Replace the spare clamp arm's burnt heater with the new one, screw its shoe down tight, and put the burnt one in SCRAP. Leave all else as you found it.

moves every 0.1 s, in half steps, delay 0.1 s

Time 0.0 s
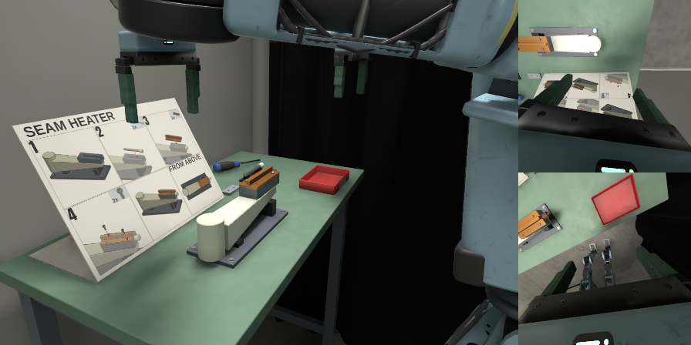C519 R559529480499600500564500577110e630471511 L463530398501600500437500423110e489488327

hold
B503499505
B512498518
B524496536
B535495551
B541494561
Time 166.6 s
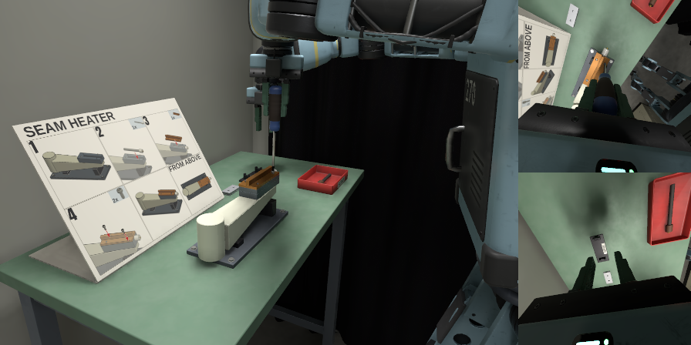C519 R506562523500600500589500454035e582495518 L511539453500600500595500469029e518487376

L496506502498616500500
L496506502500616500500
L498506502500614500500
L498506504498616500500
L498506504498616500500
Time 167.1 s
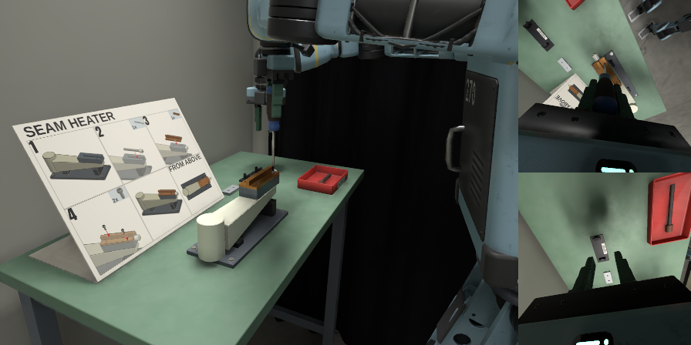C519 R506562523500600500589500454035e582495518 L510539453500600501519501402029e518489376

L500506504498616500500
L500504504500608502500
L500496502500568502500
L500486500500516500500
L498484498500458500500
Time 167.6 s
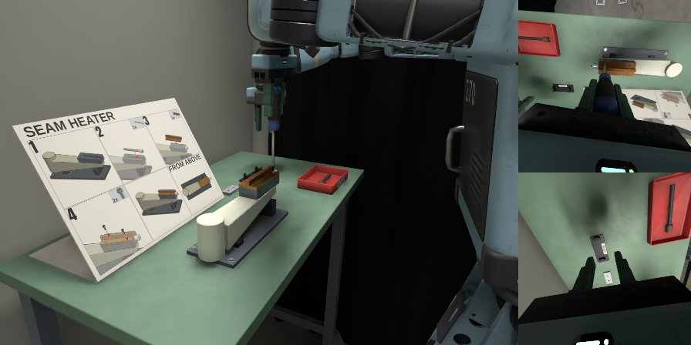C519 R506562523500600500589500454035e582495518 L510538454500600500440500420029e518489377

L500490498500412500500
L500498496500392500500
L500500496502388498500
L500502496502388498500
L502502498502388500500
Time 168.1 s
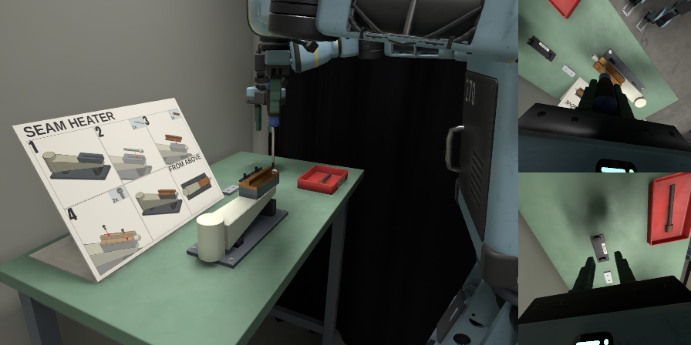C519 R506562523500600500589500454035e582495518 L510537453500600500521500402029e518487377

L502500498500388500500
L502498498500388498500
L504500498502386498500
L504500498502388500500
L504500498500388500500
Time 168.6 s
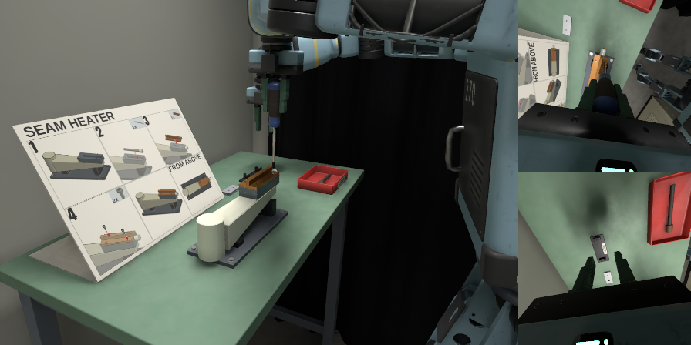C519 R506562523500600500589500454035e582495518 L511537453500600501595500470029e518487376

L504500502500388500500e504488502
L504500504502388500500
L502500502502388500500
L502500502500388498500
L502500502500388498500
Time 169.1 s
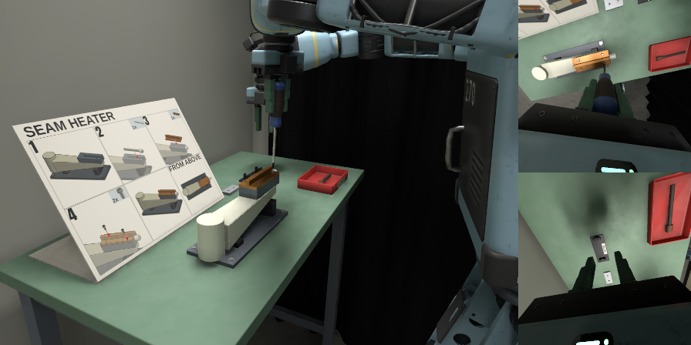C519 R506562523500600500589500454035e582495518 L512537453500600500573500568029e518484376

L500500504502388500500
L500500504502388500500
L500500504500388498500
L500500502500388498500
L500500502500388500500
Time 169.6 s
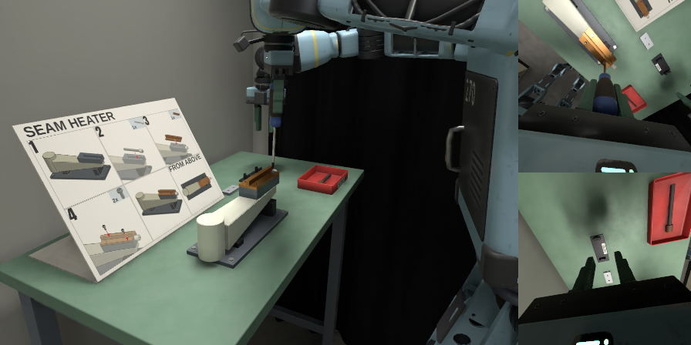C519 R506562523500600500589500454035e582495518 L512537454500600500477500597029e519483377

L498500502500394500500
L498502502500426500500
L498504502502464500500
L500510500502486500500
L500514498
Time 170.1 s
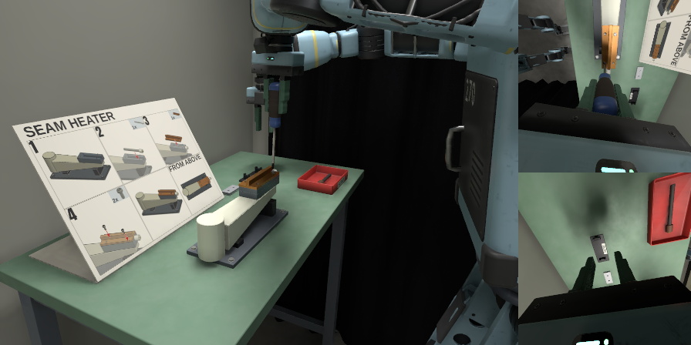C519 R506562523500600500589500454035e582495518 L512537455500600501421500561029e520482378

L500510500
hold
hold
L498502500500500500500
hold
